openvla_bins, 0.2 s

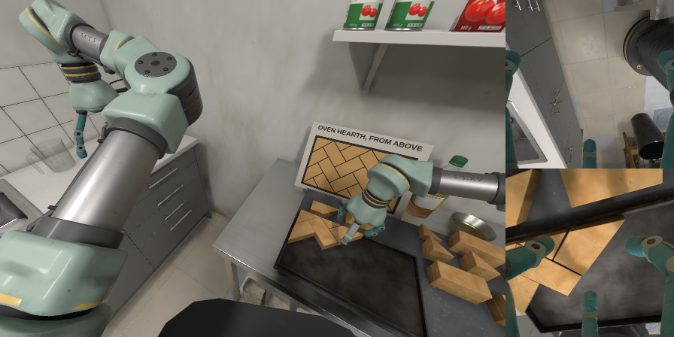R 306 189 564, -2 73 68, 29 65 -70, 82, tips 0 -49 147, 42 25 146, -42 25 147. L -364 -78 489, 0 78 63, 99 9 -11, 142, tips 0 82 147, 71 -41 147, -71 -41 147. Base. Camera 625, 0 -78 -63

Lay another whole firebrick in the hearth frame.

128 128 128 128 128 128 146 128 128 128 128 128 128 128 128 128 128 128 128 128 128 128 255 128 128 128 128 128 128 128 128 128 128 128 128
